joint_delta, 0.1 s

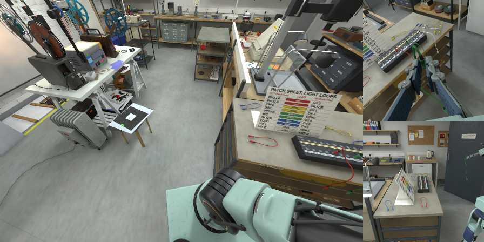R joints 147 31 10 83 60 68 -106, -268 -558 1272, 45 -74 -50, -85 -52 0, 11. Torso joints 455. Base. Camera -4 123 1587, 64 -10 -76, -16 -99 0

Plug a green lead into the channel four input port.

R483502509573542418451489
